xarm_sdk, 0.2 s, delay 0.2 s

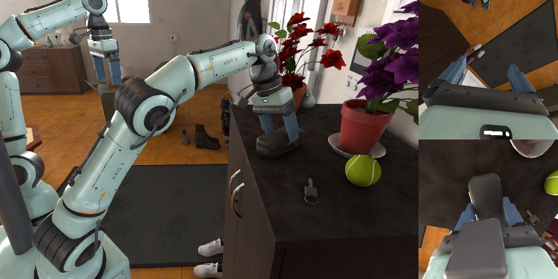R 470 -383 38, 16 -33 -93, -16 -94 30, 64. L 299 174 118, 0 0 -100, 0 100 0, 94. Camera -100 -636 347, 65 58 -48, 67 -74 1
right.set_servo_cartesian([469.9, -382.8, 37.9, 162.0, -11.5, -6.0])
right.set_gripper_position(583)
left.set_servo_cartesian([299.4, 173.7, 117.7, 179.9, 0.2, -180.0])
left.set_gripper_position(850)

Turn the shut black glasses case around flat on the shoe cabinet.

right.set_servo_cartesian([471.0, -383.8, 32.8, 161.4, -11.5, -16.2])
right.set_gripper_position(506)
left.set_servo_cartesian([299.7, 173.6, 117.8, 179.9, 0.1, -180.0])
